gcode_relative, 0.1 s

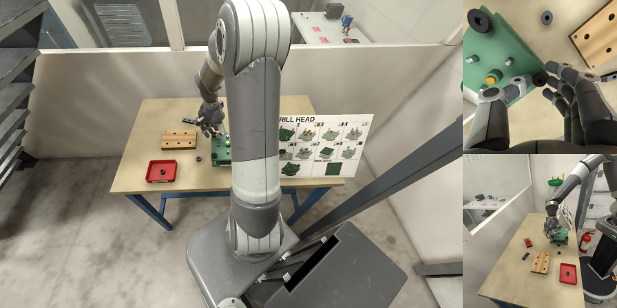R 528 -171 124, 0 0 -100, 98 21 0, 26, tips 0 -26 176, 30 18 178, 0 23 178, -30 17 178. Base. Head -36 55. Camera -2 114 795, 46 -34 -82, -59 -81 0

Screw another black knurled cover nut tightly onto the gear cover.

G91 G1 X-0.1 Y-0.2 Z0.5 A0.0 B0.0 C-6.7 S7.3
M100 (thumb) 0.0 13.5 -7.5
M100 (index) 0.0 -7.6 -3.0
M100 (middle) 0.0 -8.4 -3.5
M100 (ring) 0.0 -7.8 -2.9
